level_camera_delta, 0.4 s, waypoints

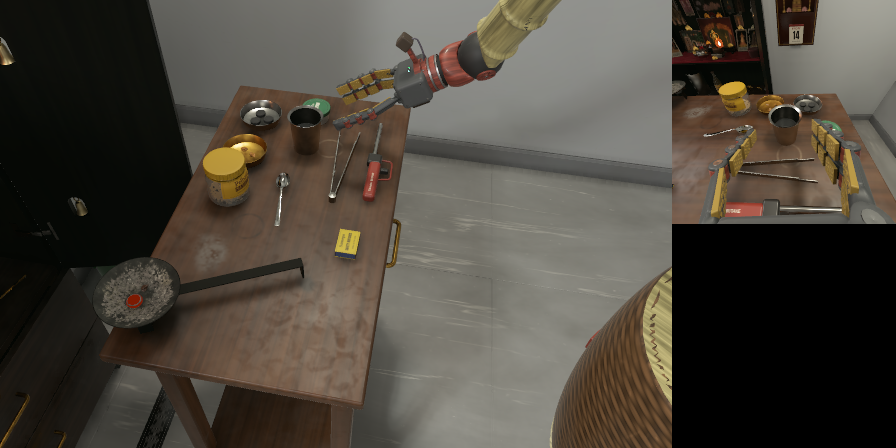R 27 662 890, -86 50 11, 13 0 99, 88. Camera 1689, 1 75 66, 100 -1 0

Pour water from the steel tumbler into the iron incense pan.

R449547508500500500500
